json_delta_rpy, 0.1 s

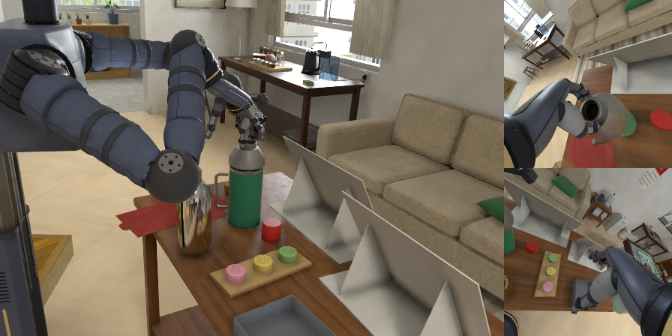R 468 -148 428, 0 0 -100, 100 0 0, 96, tips 15 -12 123, 21 106 124, 4 106 125, -13 107 122, -28 104 102. L 575 199 285, 0 0 -100, -63 -78 0, 47, tips 15 -13 124, 24 -76 126, 6 -75 125, -10 -41 57, -22 -41 52. Camera 297 -1121 749, 20 90 -38, 98 -20 5

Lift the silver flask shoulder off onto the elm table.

{"left": {"position": {"x": 0.1, "y": 0.1, "z": 0.8}, "grip": 0.33, "thumb": {"thumb_x": 0.4, "thumb_y": -4.2, "thumb_z": -2.0}, "index": {"index_x": -0.3, "index_y": 2.9, "index_z": -1.0}, "middle": {"middle_x": 0.0, "middle_y": 2.2, "middle_z": -0.5}}}
